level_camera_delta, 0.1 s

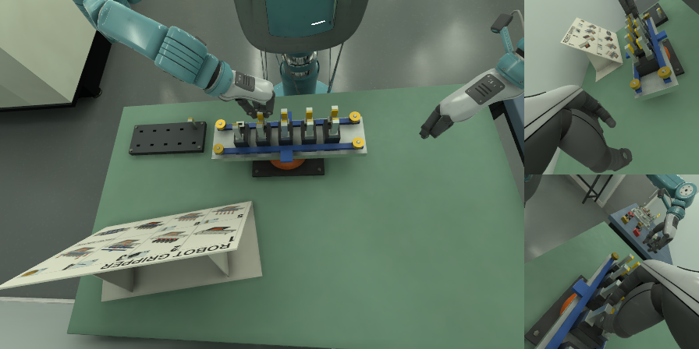R -70 503 348, 0 100 -1, 100 0 -2, 4, tips 16 33 125, 16 59 126, 7 45 63. L 298 505 283, 0 100 0, 88 0 48, 24, tips 16 -20 124, 15 -74 125, 6 -44 74. Base. Camera 678, -12 92 36, 99 13 0

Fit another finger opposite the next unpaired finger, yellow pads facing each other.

R500499500500500500502t500498500i500502500 L500500500500500500501t500500500i499500500m500500500 B500500500
